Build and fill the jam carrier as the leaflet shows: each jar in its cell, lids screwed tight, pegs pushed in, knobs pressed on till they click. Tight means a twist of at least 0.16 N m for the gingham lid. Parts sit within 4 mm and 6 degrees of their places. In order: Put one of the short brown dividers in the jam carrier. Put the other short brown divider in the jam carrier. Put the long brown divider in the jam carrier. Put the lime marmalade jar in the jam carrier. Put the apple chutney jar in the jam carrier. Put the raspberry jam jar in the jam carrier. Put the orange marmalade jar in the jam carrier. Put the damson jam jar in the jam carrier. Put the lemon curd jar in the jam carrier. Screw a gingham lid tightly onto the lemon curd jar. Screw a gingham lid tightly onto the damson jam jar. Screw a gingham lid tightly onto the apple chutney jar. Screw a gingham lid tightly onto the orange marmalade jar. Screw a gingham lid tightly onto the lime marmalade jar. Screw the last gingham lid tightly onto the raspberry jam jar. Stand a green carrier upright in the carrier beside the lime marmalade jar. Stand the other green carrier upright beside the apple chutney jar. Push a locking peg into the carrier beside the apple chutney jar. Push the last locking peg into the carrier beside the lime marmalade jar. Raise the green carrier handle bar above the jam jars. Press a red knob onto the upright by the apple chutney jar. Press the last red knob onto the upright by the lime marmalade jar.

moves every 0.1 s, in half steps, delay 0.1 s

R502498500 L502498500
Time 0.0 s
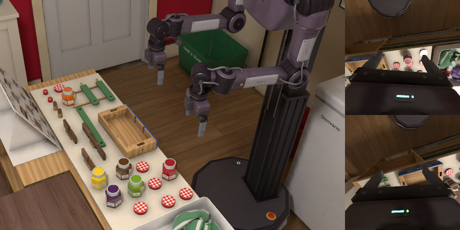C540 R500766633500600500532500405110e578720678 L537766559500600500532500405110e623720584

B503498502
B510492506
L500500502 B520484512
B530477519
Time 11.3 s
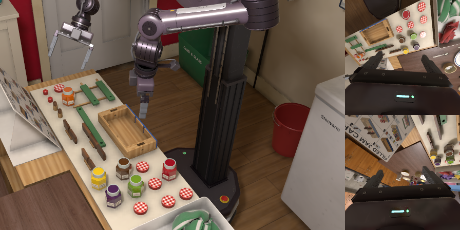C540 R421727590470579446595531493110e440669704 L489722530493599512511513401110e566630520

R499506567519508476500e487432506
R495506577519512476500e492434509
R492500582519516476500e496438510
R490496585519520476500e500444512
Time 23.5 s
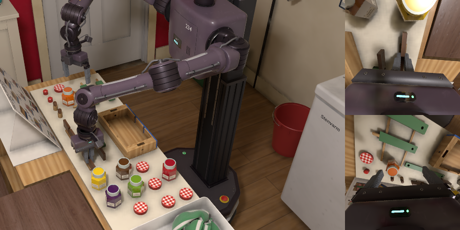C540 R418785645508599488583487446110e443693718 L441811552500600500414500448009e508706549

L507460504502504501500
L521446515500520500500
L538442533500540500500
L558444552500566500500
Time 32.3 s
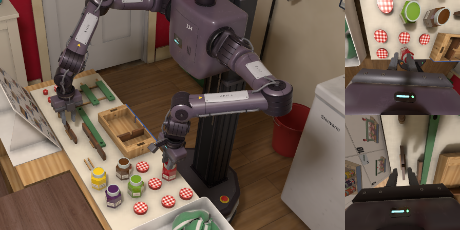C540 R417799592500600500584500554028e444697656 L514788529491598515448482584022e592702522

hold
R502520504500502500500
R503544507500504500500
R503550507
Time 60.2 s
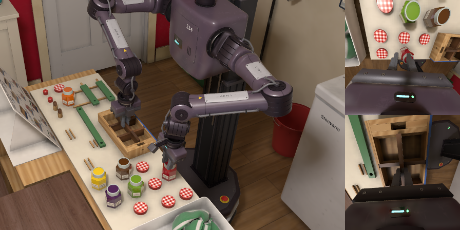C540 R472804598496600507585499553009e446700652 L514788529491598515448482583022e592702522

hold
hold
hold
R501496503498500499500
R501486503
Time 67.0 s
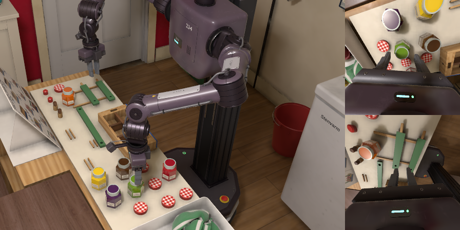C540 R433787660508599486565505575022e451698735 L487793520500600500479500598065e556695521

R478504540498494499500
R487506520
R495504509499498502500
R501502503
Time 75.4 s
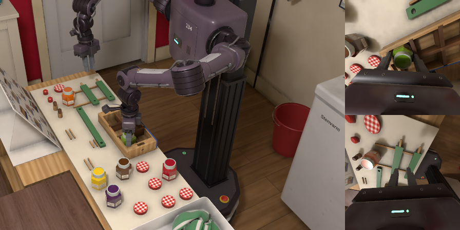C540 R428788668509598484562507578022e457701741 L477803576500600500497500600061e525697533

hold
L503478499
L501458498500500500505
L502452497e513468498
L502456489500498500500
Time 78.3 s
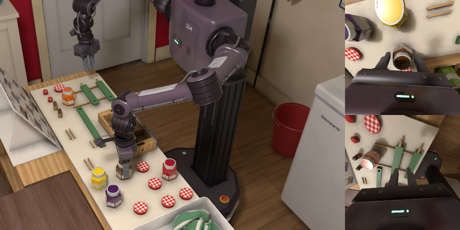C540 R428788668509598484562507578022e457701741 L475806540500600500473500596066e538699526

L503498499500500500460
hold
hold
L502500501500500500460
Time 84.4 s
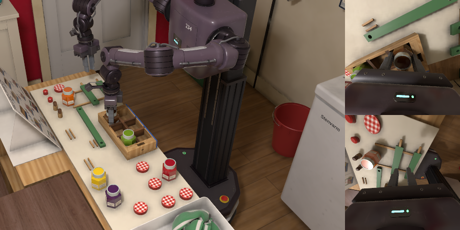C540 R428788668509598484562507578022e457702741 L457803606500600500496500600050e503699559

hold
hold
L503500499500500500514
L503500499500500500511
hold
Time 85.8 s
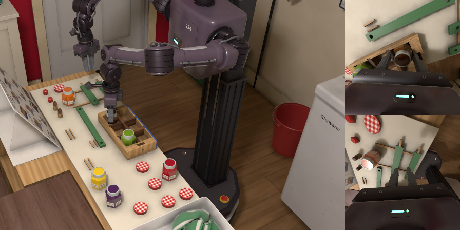C540 R428788668509598484562507578022e457701741 L457799606500600499496501600061e504697558

L527464475501494498500
L545470453500492500500e537476450
L563478431500488500500e555478433
L576484418500484500500e570484423
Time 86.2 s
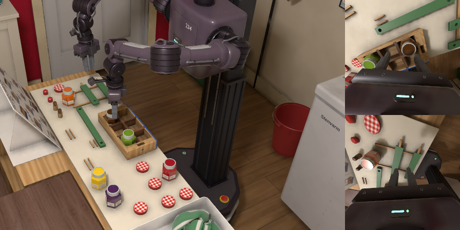C540 R428788668509598484562507578022e457701741 L464790599499600499491501600066e513690547

L581488414500484500500
L580492415500484500500
L580496415501482498500
L581498414501482498500
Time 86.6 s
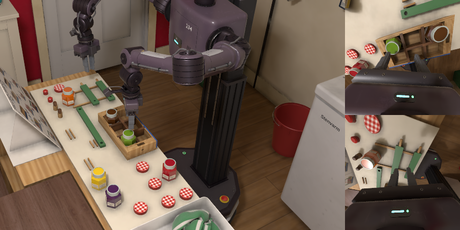C540 R428788668509598484562507578022e457702741 L480788582499600499480500598066e528689534

L581502414500484500500e607504451
L581504414500484500500e610506462
L581506414498484499500
L580508415498484499500
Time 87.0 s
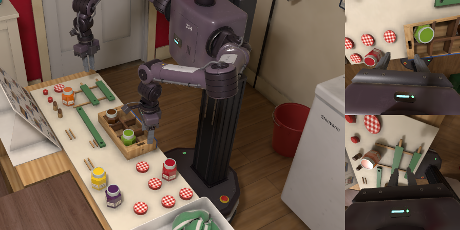C540 R428788668509598484562507578022e457701741 L499789560499600500466500594066e559692521

L573510423500484500500
L565512432500486500500
L547512449498490499500
L529512468498494499500
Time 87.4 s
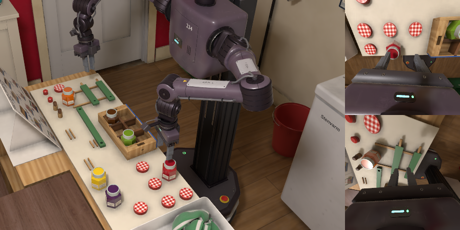C540 R428788668509598484562507578022e457701741 L513791546499600500456499590066e578697520

L514510485
L506506494500498500500
L504502498
hold
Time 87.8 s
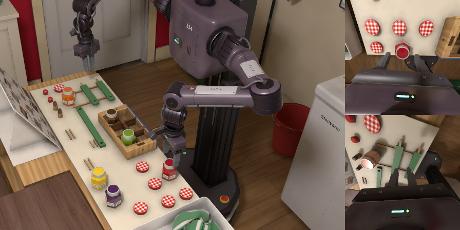C540 R428788668509598484562507578022e457701741 L517793541499600500454500589066e584700520

hold
hold
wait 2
L499500502
hold
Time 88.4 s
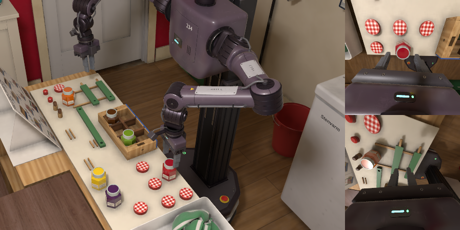C540 R428788668509598484562507578022e457701741 L517794541499600500453500588066e584700520

hold
hold
L502522504501498498500
L502544504501496498500
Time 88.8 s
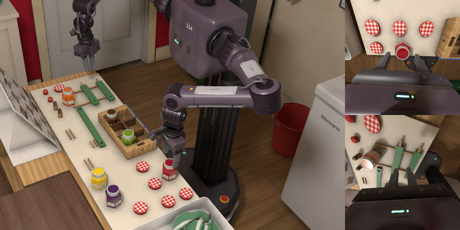C540 R428788668509598484562507578022e457701741 L517794541499600500453500588066e583700520

L501550503
L502544501e483522497
L503530502e492522498
L503516499e498516499
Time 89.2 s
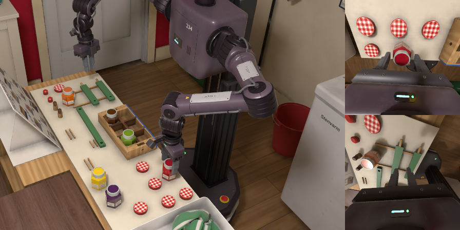C540 R428788668509598484562507578022e457701741 L517804542501600500452500588066e579703519

hold
L502500501
hold
L502498501500500500460
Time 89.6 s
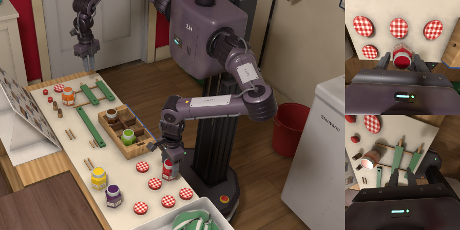C540 R428788668509598484562507578022e457702741 L517806542500600500452500588066e580705519

L502498501500500500460
L502500501500500500460
L502500501
L502500501500500500460
L502498501500500500490
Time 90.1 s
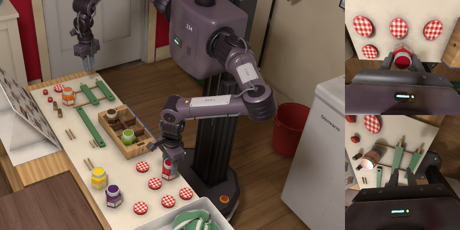C540 R428788668509598484562507578022e457702741 L517806542500600500452500588050e579705519

L502498501500500500490
L502498501500500500490
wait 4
L500478504
L491454511499502502500
L472436530499508502500
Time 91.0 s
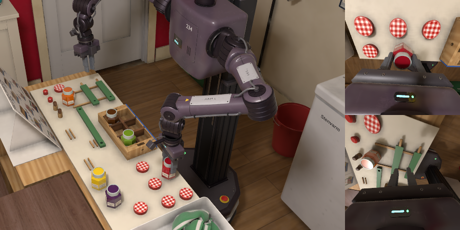C540 R428788668509598485562506578022e457702741 L516803542500600500452500588050e580705519

L450428551500514500500
L432432569499518497500
L424442578499522497500e382442512
L419450582500522500500e380436527
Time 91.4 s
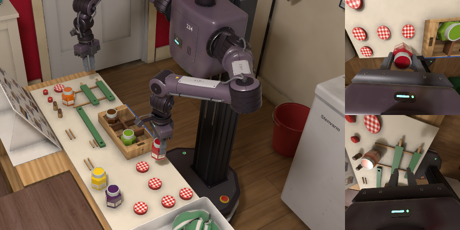C540 R428788668509598485562507578022e457702741 L504789554501600500462500593050e567699519

L418458584502522501500e384434544
L419466586502522501500e388448553
L417474585499524502500e392470558
L417488585500524500500e394488562
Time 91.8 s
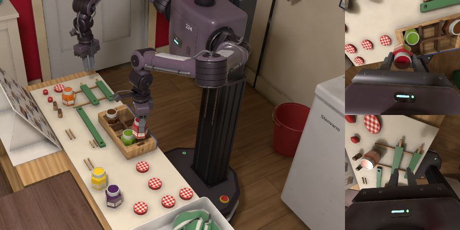C540 R428788668509598484562507578022e457702741 L485780573501600500479500598050e541685528

L421504583502522501500e404502565
L436524566501518503500e422514558
L456540546501512503500
L478544521502506501500
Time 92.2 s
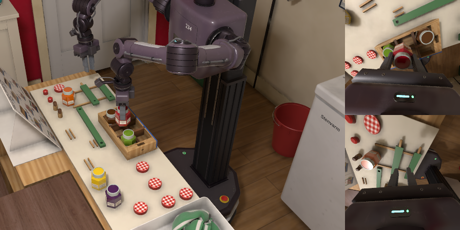C540 R428788668509598484562507578022e457702741 L469784590501600499494501600050e520685542

L494540506
L503528499
L504514498
hold
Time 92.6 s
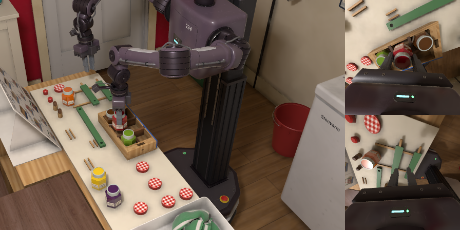C540 R428788668509598484562507578022e457702741 L467792591501600500496500600050e515690545

hold
L503498499
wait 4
L505496499
hold
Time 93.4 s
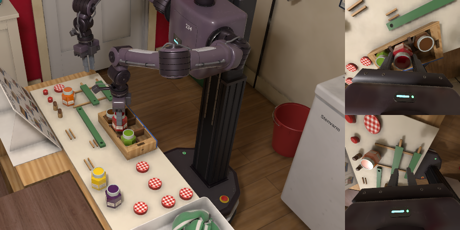C540 R428788668509598484562507578022e457702741 L467792591501600500496500600050e515690545

hold
L503498499
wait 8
L501500498499502502500
L501504498
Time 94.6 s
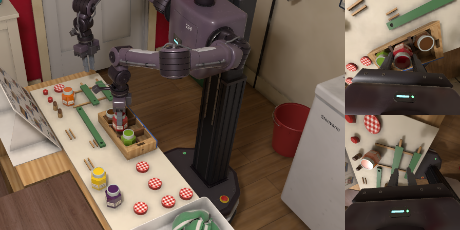C540 R428788668509598484562507578022e457702741 L467792591501600500496500600050e515690545

L503510499
L503514499
L501518498
L502522501
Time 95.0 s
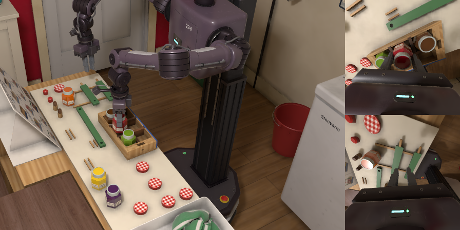C540 R428788668509598484562507578022e457702741 L467795591500600500497500600050e514692545

L502526501
L503526499
L503520499
L503514499
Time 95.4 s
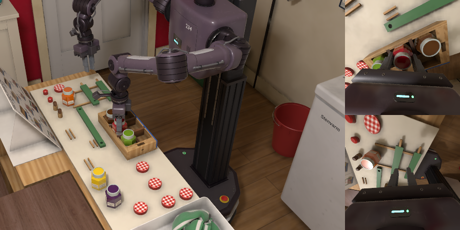C540 R428788668509598484562507578022e457702741 L467801591500600500497500600050e513695545

L503506499
L503502499
L503500499
hold
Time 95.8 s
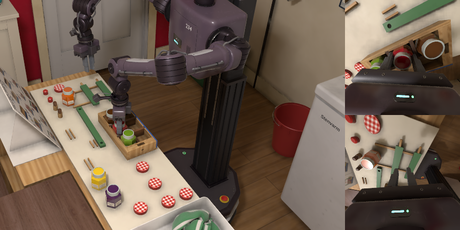C540 R428788668509598484562507578022e457702741 L467803591500600500497500600050e512697545

hold
L503500499500500500514
L503500499500500500511
hold
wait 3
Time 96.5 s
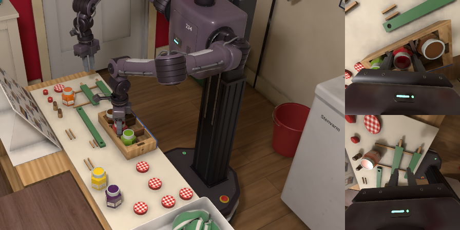C540 R428788668509598484562507578022e457702741 L467803591500600500497500600061e512697545

hold
hold
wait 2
R492488486503498502540 L503478499
R478482470505496503540 L503456499
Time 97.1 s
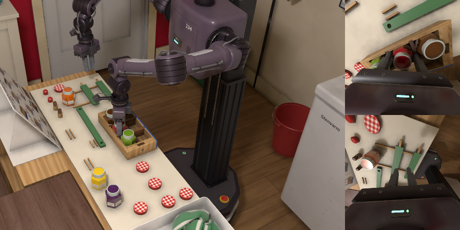C540 R427787667509599485562506579022e455700740 L467802591500600500497500600061e513696545

R457488448507490507540 L505452496
R439502427513486510540 L512458488502500501500e517472492
R432516419514484511540 L524464468
R438524422513484510533 L542470443503500502500
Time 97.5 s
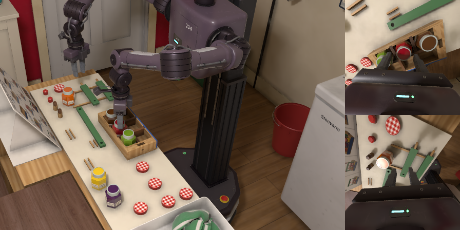C540 R416787655505600493555503584040e446694726 L468793589500600500497500600061e516691544

R456524442509488508500 L560474424505500503500
R475522464506492506500 L570476412507500504500
R491516485 L574480409507500504500
R497510498 L574484409507500504500e622500450
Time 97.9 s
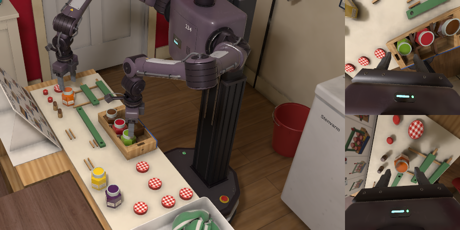C540 R407793644501600500548500588066e439693706 L481788572497600505497495600061e535688530

R499504502 L573488407505500503500e623504463
L572490406505500503500e623516475
L572494406507500504500e622532485
L571496407507500504500e616548494
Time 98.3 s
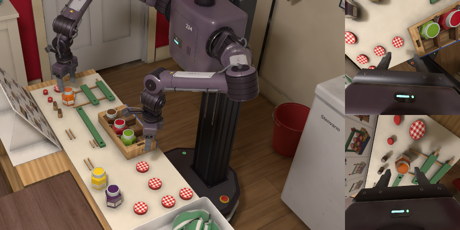C540 R407794644500600500548500588066e438694704 L499785548493599510497490599061e571692520

L568500412505500503500e597548503
L560504422503500502500
L544506443502500501500
L529508464503500499500
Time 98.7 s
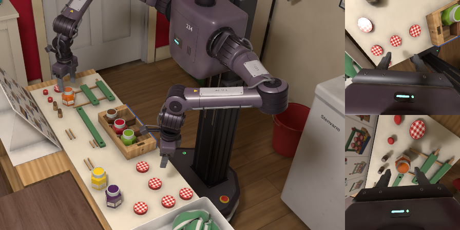C540 R407794643500600500548500588066e438694704 L511786532490599514498486599061e588700521

L514508481
L507506493
hold
hold
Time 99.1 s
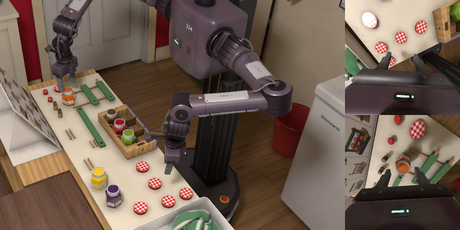C540 R407794643500600500548500588066e438694704 L514788528491598515498484599061e592702522

hold
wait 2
R501500503 L500498504
hold
hold
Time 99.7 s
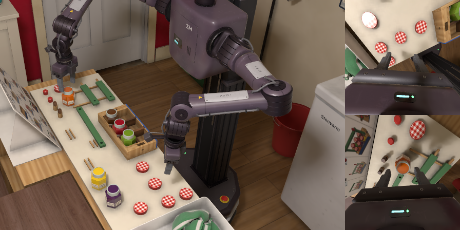C540 R407794644500600500548500588066e438694704 L514787529491598515498485599061e592702522

hold
R502520504500502500500
R502544504502506501500
R502550504
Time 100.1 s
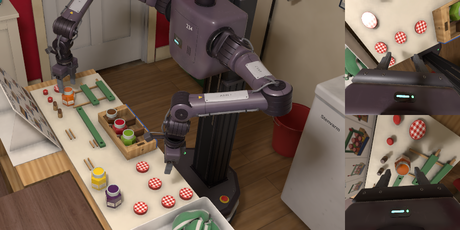C540 R407797644500600500549500587066e438695704 L514787529491598515498485599061e592702522

R502544501
R502530501
R502514501
R502504504
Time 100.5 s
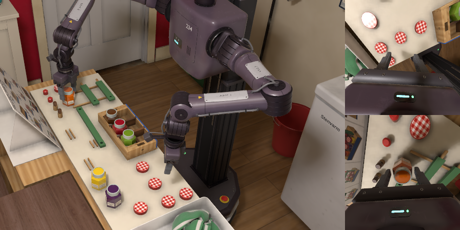C540 R407806644500600500550500587066e437699702 L514787529491598515498485599061e592702522

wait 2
R502498501500500500460
R502498501500500500460
R500498500500500500460
hold
